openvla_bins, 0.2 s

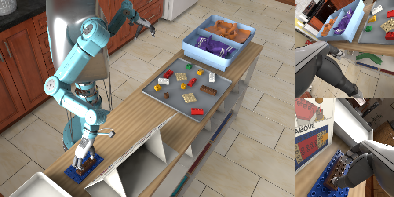R -271 280 1250, -2 71 70, -60 55 -58, 52, tips 16 13 125, 21 80 125, 5 81 126. L -20 -382 1749, -3 71 71, -94 22 -26, 96, tips 15 12 123, 21 -106 124, 4 -106 125. Base. Camera 1915, 3 -71 -71

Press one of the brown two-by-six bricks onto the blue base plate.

127 124 124 128 128 128 140 128 128 128 128 128 128 128 128 128 128 128 128 128 128 128 255 128 128 128 128 128 128 128 128 128 128 128 128
